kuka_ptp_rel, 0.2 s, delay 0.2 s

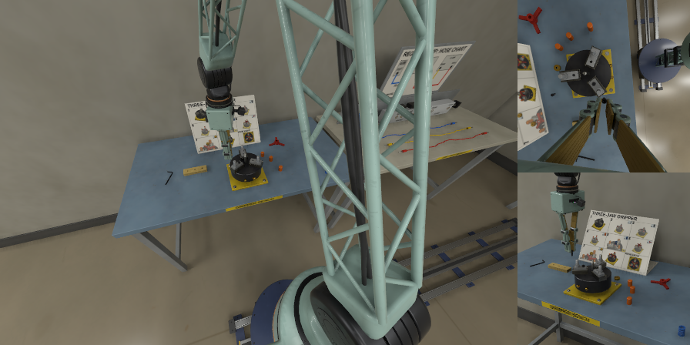R joints -15 27 116 1 37 -62, 660 172 219, 0 1 -100, -97 24 0, 12. Torso joints 167. Camera 56 190 745, 65 -17 -74, -26 -97 0

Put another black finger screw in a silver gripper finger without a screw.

PTP_REL {A1 3.32, A2 1.13, A3 0.16, A4 -0.17, A5 -1.15, A6 -14.05}
GRIP(0.2)
